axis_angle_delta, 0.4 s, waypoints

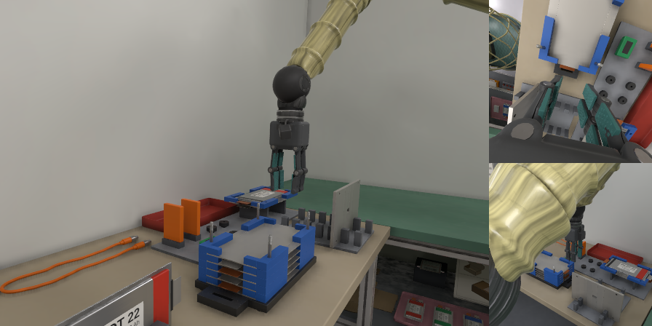R 705 -164 985, 0 0 -100, 96 -28 0, 40. Base. Camera 596 612 1130, 27 -96 -13, -96 -27 3

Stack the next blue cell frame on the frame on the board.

position: -5.0 11.1 -1.5; rotation: 0.66 0.24 0.71 0.7; gripper: 4.0
base: 0.0 0.0 0.0
